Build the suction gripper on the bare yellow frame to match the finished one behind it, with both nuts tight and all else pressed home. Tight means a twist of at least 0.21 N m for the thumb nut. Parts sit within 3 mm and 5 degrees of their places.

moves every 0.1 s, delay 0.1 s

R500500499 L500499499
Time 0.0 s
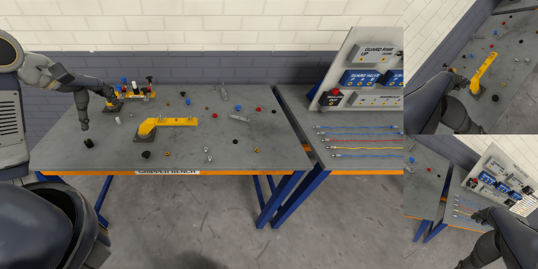C545 R628569317500600500535500594096t515488623i521606624m504606625r487607622l472604602e628574239 L430577345500600500465500406096t515512623i521394624m504394625r487393622l472396602e397592291 E521545

R498503496500496500500 L504502500500504500500e499499499
R494507491500491500500 L510505501500509500500e497499496
R492511488500487500500 L514507501500513500500e496498495
R492513486500484500500 L517508502500516500500e496499495
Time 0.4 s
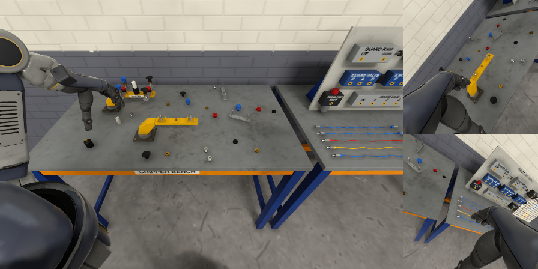C545 R626572314500600500523500597096t515488623i521606624m504606625r487607622l472604602e628577237 L434579345500600500454500411096t515512623i521394624m504394625r487393622l472396602e395591289 E521545

R492514486500483500500 L518509503501517500500e497499496
R491514486500483500500e498515486 L518510503501517500500e497497497
R491514485500483501500e499510482 L517510503500517499500e498495500
R490514485500483501500e499509483 L517509503500517499500e498494501
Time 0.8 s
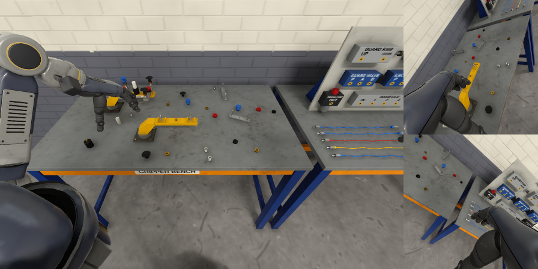C545 R623579308500600500498500600096t515488623i521606624m504606625r487607622l472604602e628584230 L442583348500600500433500426096t515512623i521394624m504394625r487393622l472396602e394589288 E521545

R490514485500483500500e497512487 L518509503500517500500e501497505
R491514486500483500500e497510488 L518510503500516500500e505501509
R491514486500483500500e499505484 L518510503500517499500
R491515486500483500500e498506486 L518510503501517499500
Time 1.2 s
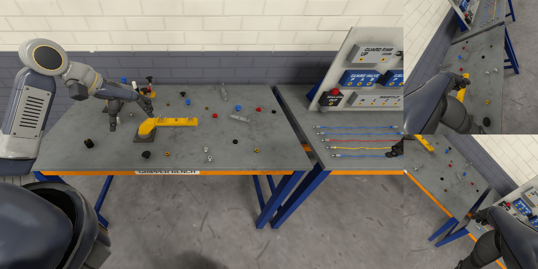C545 R619585302501600500472500596096t515488623i521606624m504606625r487607622l472604602e627588224 L450588350500600500416500445096t515512623i521394624m504394625r487393622l472396602e396589292 E521545

R491514485500483500500e497507488 L518509502501517500500
R491514485500483501500e498504487 L518509502500517500500
R492513487499485501500e499502489 L516509502500515500500
R493510489500488500500e498504494 L513507502500512500500
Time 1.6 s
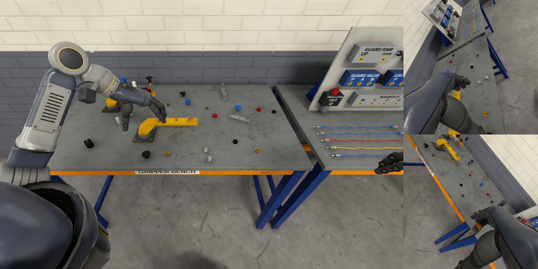C545 R615591297500600500449500586096t515488623i521606624m504606625r487607622l472604602e626590218 L457592351500600500405500468096t515512623i521394624m504394625r487393622l472396602e400590297 E521545

R495506492500492500500 L508504501500508500500
hold
L500500499
R499500499500500500500
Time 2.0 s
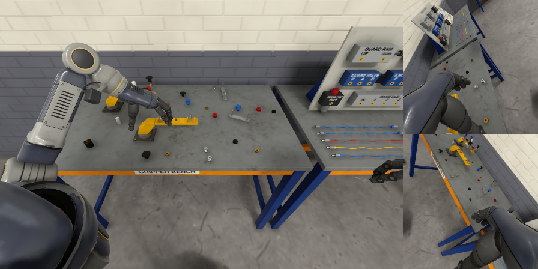C545 R614593295500600500443500582096t515488623i521606624m504606625r487607622l472604602e626591217 L460593352500600500403500475096t515512623i521394624m504394625r487393622l472396602e401590299 E521545

R500500499
hold
hold
L499499498
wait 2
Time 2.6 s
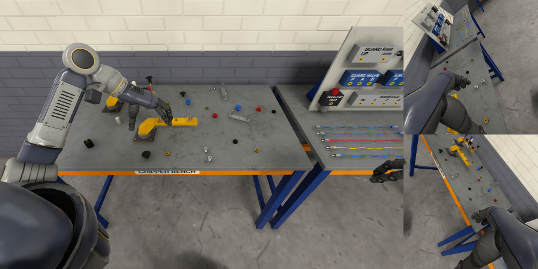C545 R614593295500600500443500582096t515488623i521606624m504606625r487607622l472604602e625591217 L459593352500600500403500474096t515512623i521394624m504394625r487393622l472396602e401590299 E521545

hold
R499502499 L499502499
R499508499e500508501 L499508499e500509500
R500514499e501515501 L500514499e500515501
R500515499e501515501 L500515499e500516502
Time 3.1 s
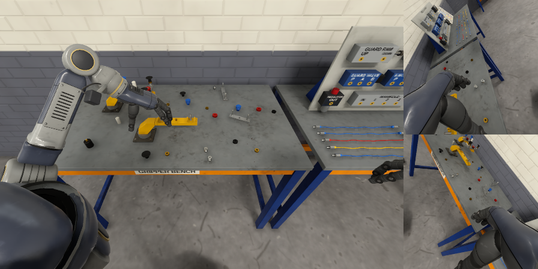C545 R614594295500600500443500582096t515488623i521606624m504606625r487607622l472604602e625592217 L459594352500600500403500474096t515512623i521394624m504394625r487393622l472396602e401592299 E521545

R500509499e501509501 L500509499e500510501
hold
hold
hold
